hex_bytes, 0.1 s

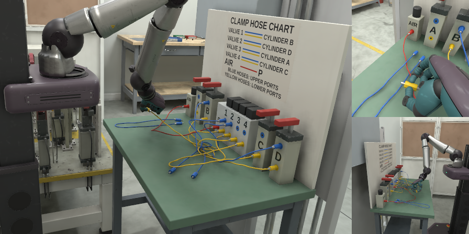R -84 449 1328, -31 85 42, 81 0 59, 1, tips 18 34 107, 18 56 109, 6 45 62, -10 42 56, -22 41 51. Base. Camera 1393, 2 33 94, 100 -7 0

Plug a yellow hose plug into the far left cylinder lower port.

84D8CD7E77287FE96AFFF800800800800800800800800800800800800800800800800800800
